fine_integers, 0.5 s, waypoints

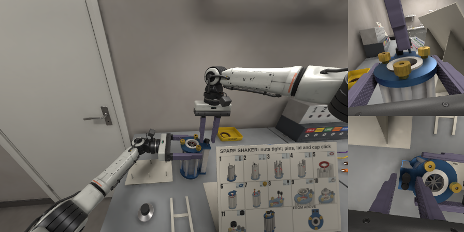R 549 -163 205, -9 1 -100, 6 100 0, 38. L 552 -122 164, -4 -100 0, -100 4 0, 100. Base. Camera 160 -4 537, 87 -4 -48, -4 -100 0
54902,-16280,20493,-933,-30516,-49,3755,55195,-12203,16386,11808,-12320,11768,10047,0,0,0

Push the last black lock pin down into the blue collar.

54107,-16131,21023,-921,-30079,-55,755,55257,-12136,16358,11858,-12240,11741,9054,-8,0,-5
